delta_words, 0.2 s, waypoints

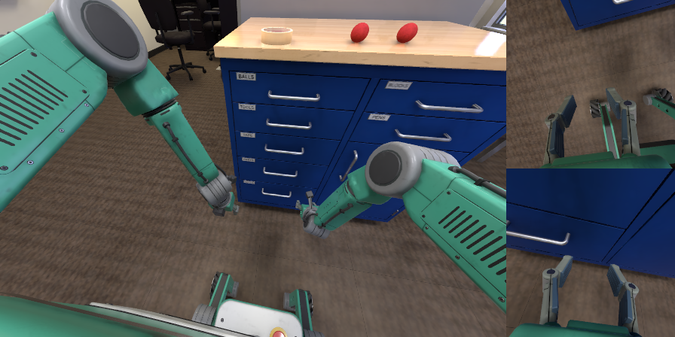R 248 701 415, 13 64 76, 99 0 -17, 58. L -99 585 320, 3 98 21, 99 0 -17, 50. Base. Camera 895, 0 74 68, 100 0 0

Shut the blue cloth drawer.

done
